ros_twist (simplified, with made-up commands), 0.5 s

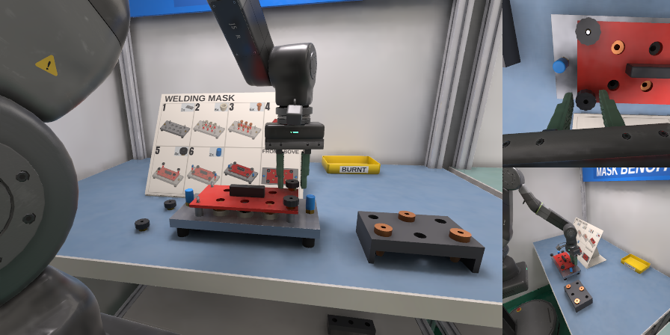R 500 -147 86, 0 0 -100, -23 97 0, 36. Base. Camera -9 -212 265, 92 28 -28, 28 -96 -2

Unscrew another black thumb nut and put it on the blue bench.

twist: {linear: {x: -0.002, y: 0.000, z: 0.000}, angular: {x: 0.00, y: 0.00, z: 0.26}}
gripper: {position: 0.000}
cmd_vel: {linear: {x: 0.000, y: 0.000}, angular: {z: 0.000}}
